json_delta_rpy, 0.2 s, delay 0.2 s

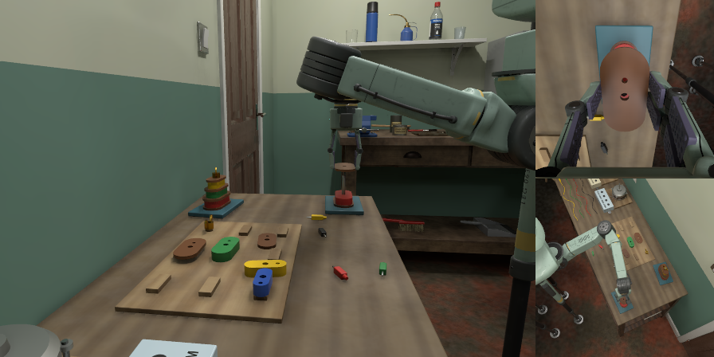R 454 -402 927, 0 0 -100, -99 16 0, 53. Base. Camera 685 650 1098, -2 -98 -20, -100 2 -1

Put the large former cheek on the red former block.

{"arm": {"position": {"x": 0.2, "y": 0.1, "z": -4.7}, "grip": 0.37}}
